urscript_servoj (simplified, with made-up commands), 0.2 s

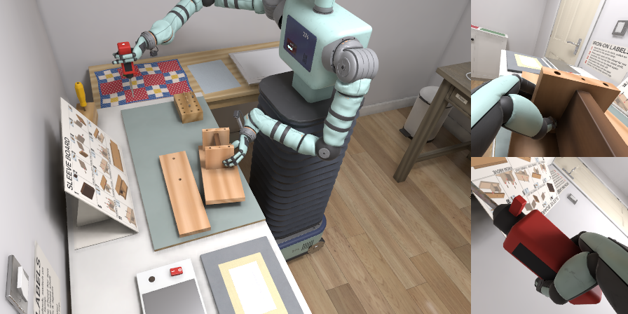R joints 66 65 -70 91 -18 -19 31, 669 -243 1187, 97 -22 -12, 22 97 2, 16, tips 13 27 101, 18 69 109, 3 42 101. L joints 8 11 -52 101 80 117 -62, 411 135 934, 90 -1 -43, -5 -100 -8, 10, tips 6 -36 101, 18 -58 105, 5 -60 106. Torso joints 369. Base. Camera 803 979 1867, -33 -63 -70, -91 42 5
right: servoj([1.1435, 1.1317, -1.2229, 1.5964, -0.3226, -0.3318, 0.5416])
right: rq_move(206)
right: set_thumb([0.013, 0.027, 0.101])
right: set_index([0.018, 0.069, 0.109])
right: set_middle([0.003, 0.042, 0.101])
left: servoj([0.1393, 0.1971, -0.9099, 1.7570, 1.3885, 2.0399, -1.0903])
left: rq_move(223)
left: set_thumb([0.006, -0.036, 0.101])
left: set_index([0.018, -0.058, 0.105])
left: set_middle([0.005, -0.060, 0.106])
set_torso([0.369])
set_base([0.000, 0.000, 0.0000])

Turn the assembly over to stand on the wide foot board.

right: servoj([1.1470, 1.1348, -1.2267, 1.5987, -0.3170, -0.3314, 0.5414])
right: rq_move(253)
right: set_thumb([0.020, 0.064, 0.080])
right: set_index([0.017, 0.047, 0.106])
right: set_middle([0.004, 0.035, 0.097])
left: servoj([0.1403, 0.1845, -0.9035, 1.7422, 1.3910, 2.0510, -1.0687])
left: rq_move(254)
left: set_thumb([0.015, -0.074, 0.073])
left: set_index([0.017, -0.026, 0.089])
left: set_middle([0.004, -0.042, 0.098])
set_base([0.000, 0.000, -0.0001])
